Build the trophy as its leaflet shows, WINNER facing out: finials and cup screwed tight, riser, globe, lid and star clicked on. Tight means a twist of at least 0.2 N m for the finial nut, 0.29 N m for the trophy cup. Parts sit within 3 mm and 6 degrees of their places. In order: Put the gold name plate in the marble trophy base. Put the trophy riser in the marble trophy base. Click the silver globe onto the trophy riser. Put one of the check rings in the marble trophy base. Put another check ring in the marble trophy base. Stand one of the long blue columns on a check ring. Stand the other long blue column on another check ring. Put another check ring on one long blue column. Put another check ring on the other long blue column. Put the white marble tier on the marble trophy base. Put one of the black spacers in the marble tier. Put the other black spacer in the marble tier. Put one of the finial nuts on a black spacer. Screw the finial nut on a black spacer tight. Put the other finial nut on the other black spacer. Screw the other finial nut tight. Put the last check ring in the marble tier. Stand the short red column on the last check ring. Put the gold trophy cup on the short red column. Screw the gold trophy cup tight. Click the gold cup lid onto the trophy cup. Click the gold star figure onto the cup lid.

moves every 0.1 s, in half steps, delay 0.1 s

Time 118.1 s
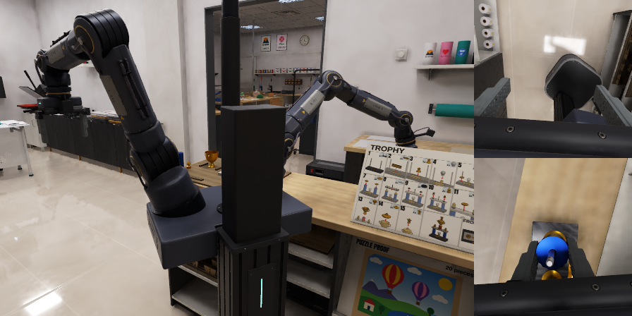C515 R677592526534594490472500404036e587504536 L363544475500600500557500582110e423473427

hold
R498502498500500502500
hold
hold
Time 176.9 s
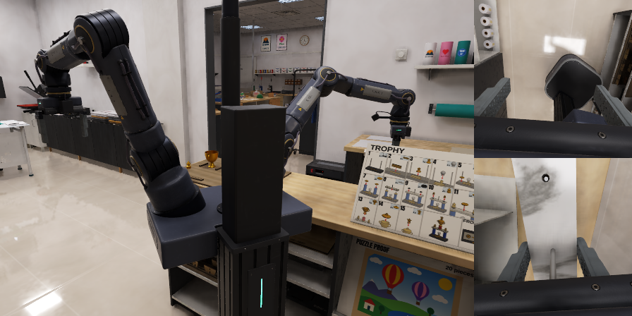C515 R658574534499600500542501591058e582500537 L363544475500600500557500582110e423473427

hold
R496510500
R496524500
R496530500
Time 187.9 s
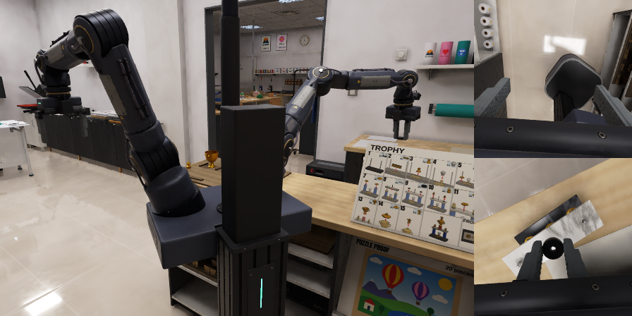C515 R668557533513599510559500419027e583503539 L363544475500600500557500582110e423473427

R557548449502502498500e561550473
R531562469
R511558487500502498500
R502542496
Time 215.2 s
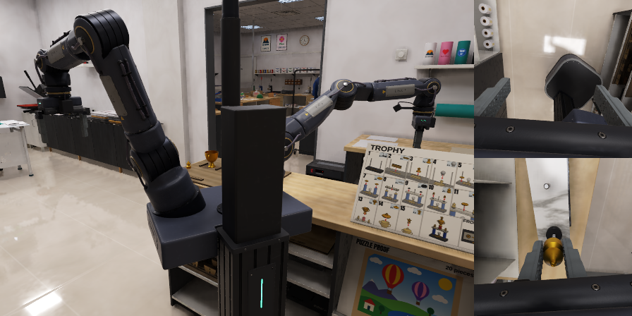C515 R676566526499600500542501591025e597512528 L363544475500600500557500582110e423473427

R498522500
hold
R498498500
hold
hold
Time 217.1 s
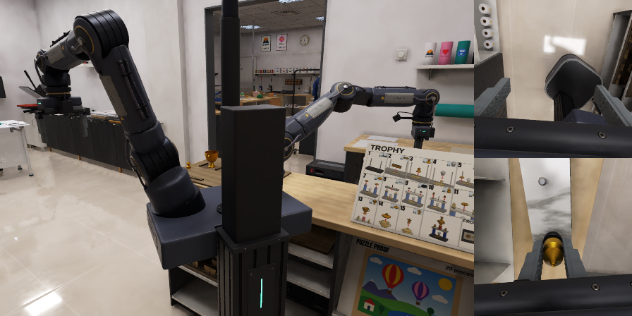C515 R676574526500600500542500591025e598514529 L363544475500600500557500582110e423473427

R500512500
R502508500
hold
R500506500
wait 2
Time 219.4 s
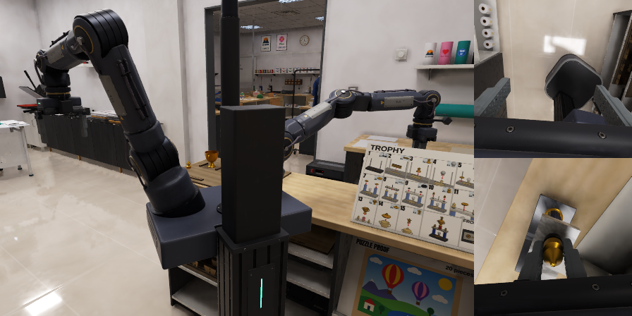C515 R677575526500600500493500400025e599521533 L363544475500600500557500582110e423473427

R498506498500624500500
R498506498500628500500e499510508
R498506498500628500500
R498506498500624500500
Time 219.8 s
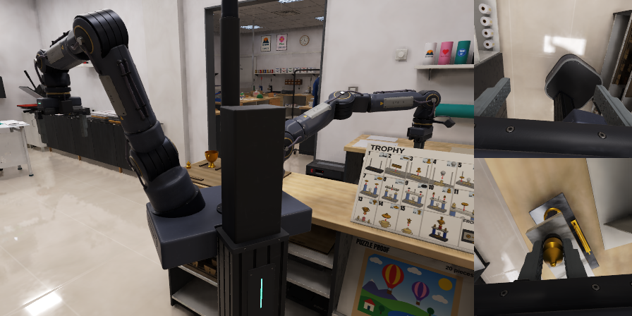C515 R677575526500600500418500443025e599523534 L363544475500600500557500582110e423473427

R498506498500624498500e499508510
R498506500500626498500
R498506500500624500500
R498506500500624500500e501512506
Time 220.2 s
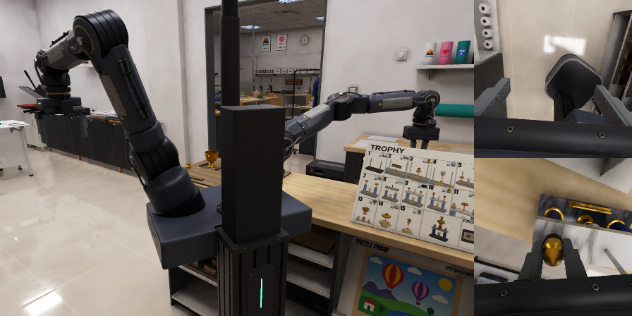C515 R676575525501600500404501527025e599524535 L363544475500600500557500582110e423473427

R498504500500622500500
R500504502500622500500
R500504500500602500500
R500504500500572498500e501510508
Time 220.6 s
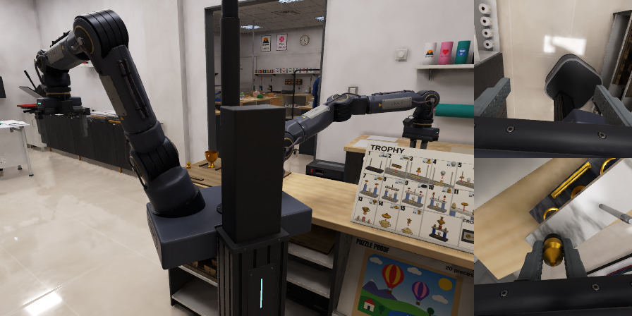C515 R676575526500600499458501591025e599525536 L363544475500600500557500582110e423473427

R502504500500538498500
hold
hold
R502504498500500500500
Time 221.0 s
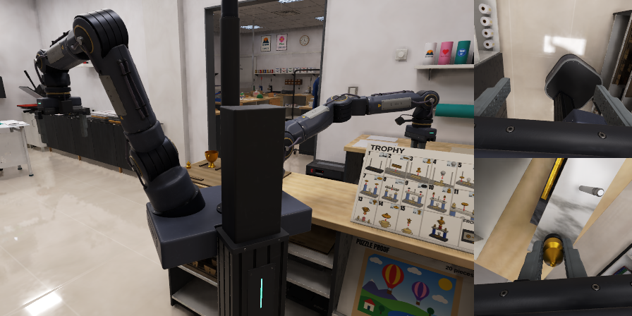C515 R676575526500600499490501599025e599526537 L363544475500600500557500582110e423473427

hold
hold
R500504498500500500514
R500504500500500500512
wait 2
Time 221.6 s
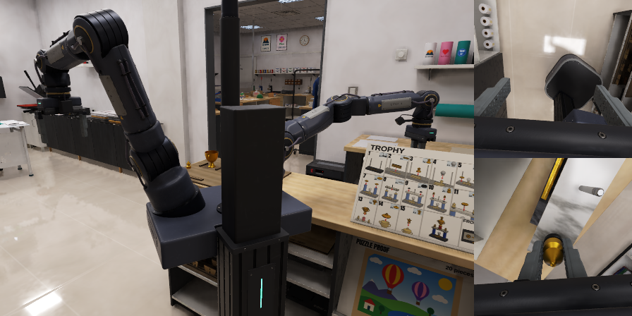C515 R676575526500600499490501599025e599526537 L363544475500600500557500582110e423473427

hold
hold
R498498498500496500500
R500496498500472500500
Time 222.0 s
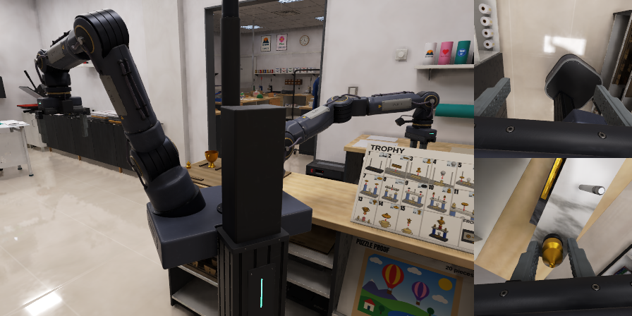C515 R676576526500600499490501599037e599526537 L363544475500600500557500582110e423473427

R502496498500442500500
R502496498500410500500
R500496498500390500500
R498498500500382500500e498496500
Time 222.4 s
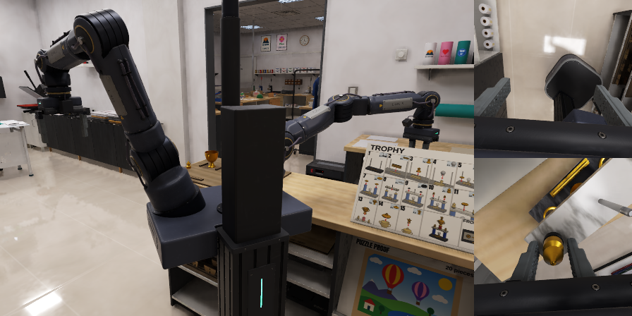C515 R677576526500600499444501583037e600525535 L363544475500600500557500582110e423473427

R496500500500380500500
R496500500500380500500
R498498500502380500500e498494498
R498498498500382500500
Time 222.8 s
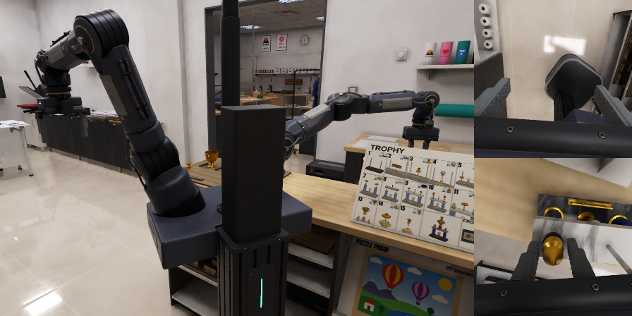C515 R677576526501600500400501502037e599523535 L363544475500600500557500582110e423473427

R500498498500380500500
R500496500500378500500
R498496498500380500500e500496496
R498498500500378500500
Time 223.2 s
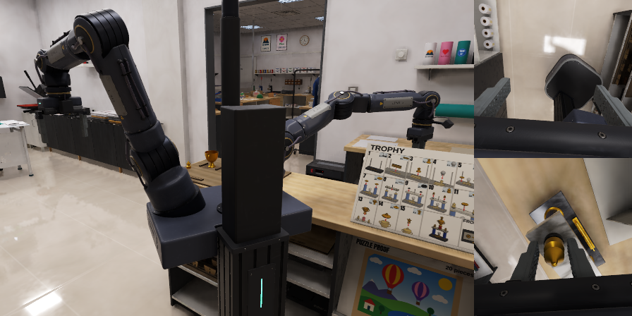C515 R677576526501600500425501433037e599522534 L363544475500600500557500582110e423473427

R498498500500378500500
R500498500500380500500
R498498498500380500500e500498498
R498498498500376500500
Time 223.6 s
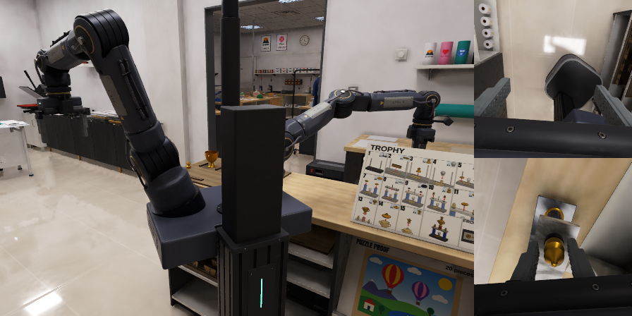C515 R677576526500600501502501400037e599521533 L363544475500600500557500582110e423473427

R498500500500378500500
R498498500500380500500
R498498500500378498500
R498498500500380498500e498494500
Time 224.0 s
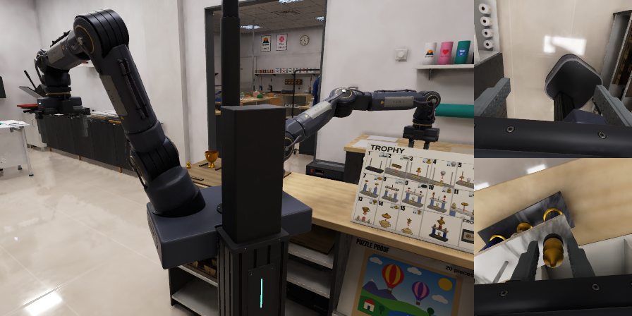C515 R677576526500600501578501437037e599519532 L363544475500600500557500582110e423473427

R498500500500380500500
R498500498498380500500
R498498498500382500500
R496496498500406500500
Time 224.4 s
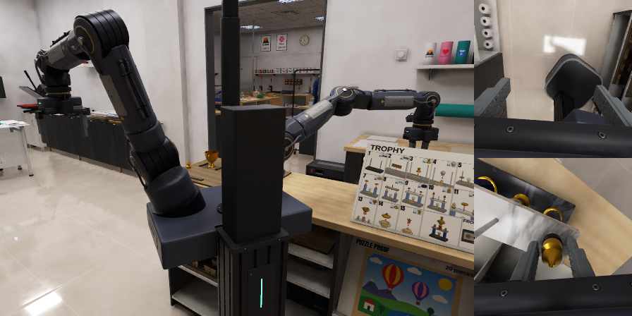C515 R677576526500600500598500518037e599518531 L363544475500600500557500582110e423473427

R498498498500432500463
R498498498500464498500
hold
hold
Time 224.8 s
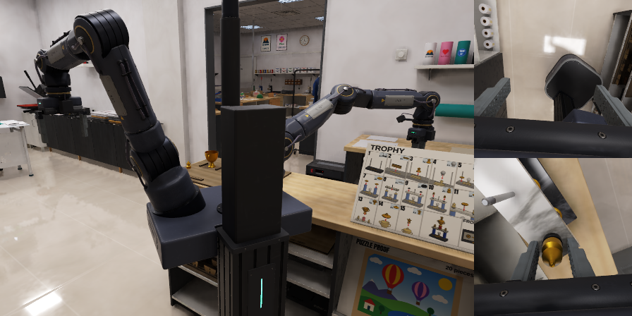C515 R677576526500600500583500556037e599516530 L363544475500600500557500582110e423473427

hold
R500498498500500500500
R500498498500504500500
R500498498500530500500e501508506
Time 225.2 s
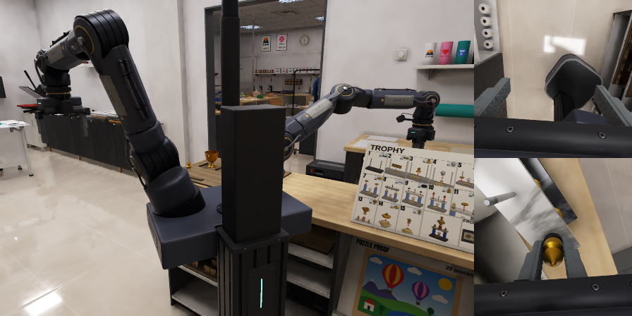C515 R676576526500600500583500556025e598516530 L363544475500600500557500582110e423473427

R500498498500560500500
R500498498500590500500
R500498498500610500500
R500498498500620500500
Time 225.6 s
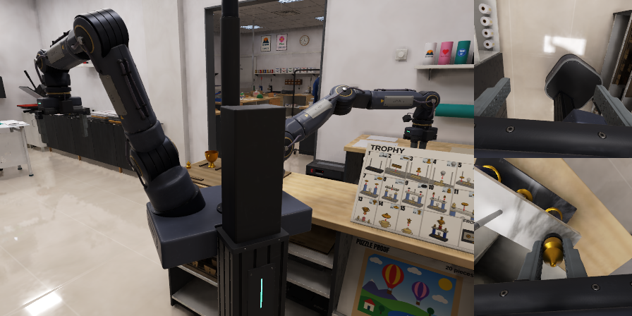C515 R677576526500600500599500512025e598517531 L363544475500600500557500582110e423472427

R500500498500622500500e503514506
R500498498500624500500
R500498498500622500500
R500498498500624500500
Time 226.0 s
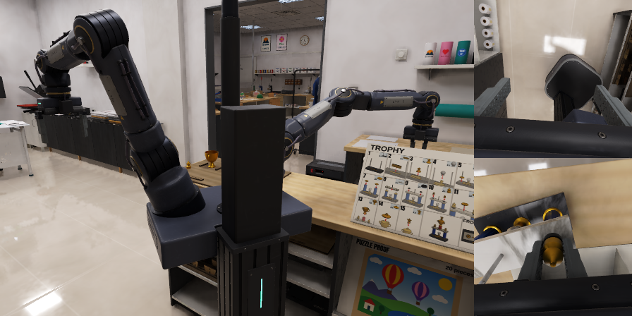C515 R677576526500600500575500433025e599519532 L363544475500600500557500582110e423473427

R500498498500624500500e504512504
R500498498500622500500
R500498498500624500500
R500498500500622498500e501508506
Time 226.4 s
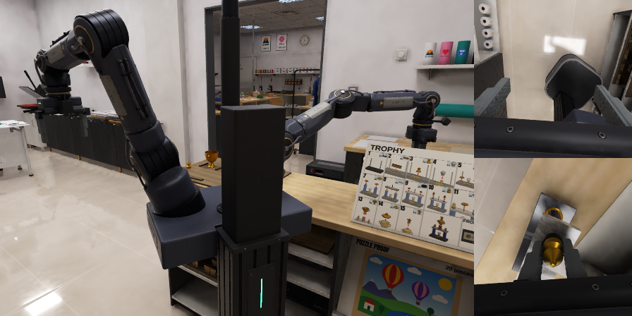C515 R677576526500600500498500400025e599521533 L363544475500600500557500582110e423473427

R498498500500624498500
R500498500500624498500
R500498500502622500500e502512504
R500498500502620500500
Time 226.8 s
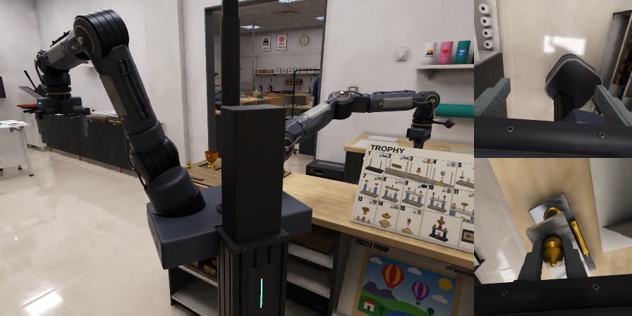C515 R677576526500600500422500438025e599522534 L363544475500600500557500582110e423473427

R500498500500620498500
R500498500500620498500
R500498500500622500500e500510504
R500498500500620500500
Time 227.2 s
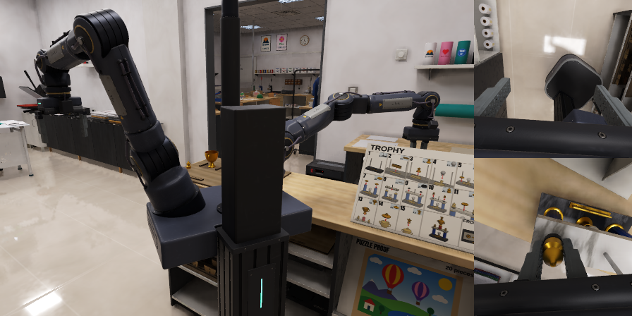C515 R677576526500600500402500518025e599524535 L363544475500600500557500582110e423473427

R500498500500622498500
R502498500500620498500e502508502
R502498498500618498500
R502500498500594498500
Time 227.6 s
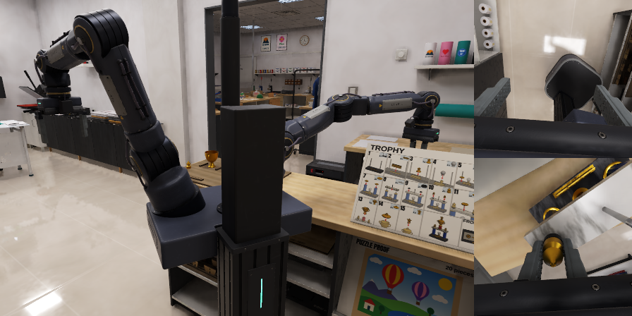C515 R676576526500600500460500592025e600526536 L363544475500600500557500582110e423473427

R502500498500566498500
R502500498500536498500
hold
hold
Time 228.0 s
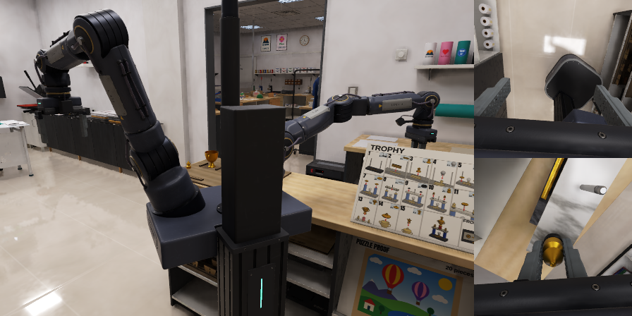C515 R676576526500600500490500599025e600526536 L363544475500600500557500582110e423473427

hold
R502500498500500500514
R502500498500500500512
hold
hold
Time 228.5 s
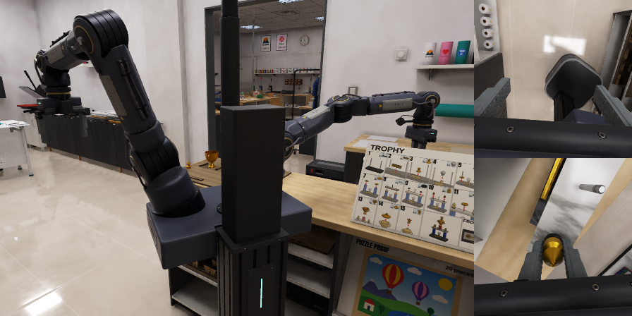C515 R676576526499600500490500600025e600526536 L363544475500600500557500582110e423473427

hold
hold
R496498500500484498500
R498496500500456498500e497502506
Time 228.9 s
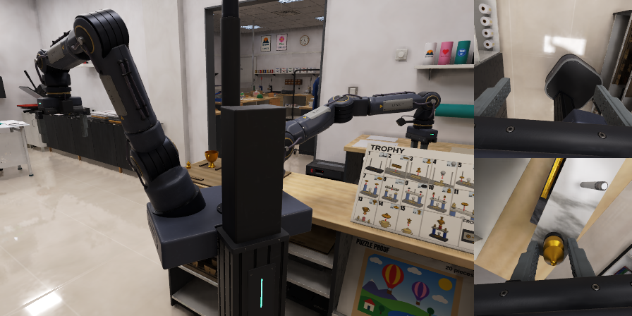C515 R677576526500600500489500599037e600526536 L363544475500600500557500582110e423473427

R498496498500424500500
R498498498500400500500
R498498500500386500500
R498498500500378500500e500496498
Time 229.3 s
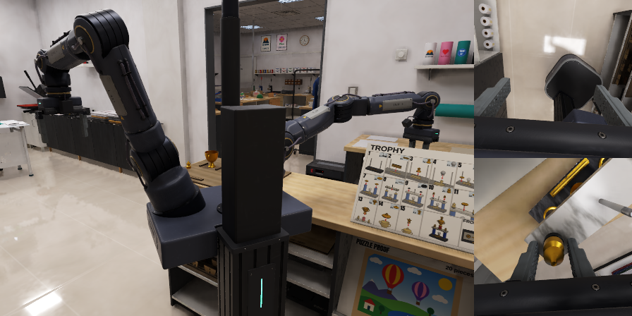C515 R677576526500600500446500584037e600526536 L363544475500600500557500582110e423473427

R500498498500378500500
R500500498500378500500
R500498500500380500500
R498498500500380500500e500496498
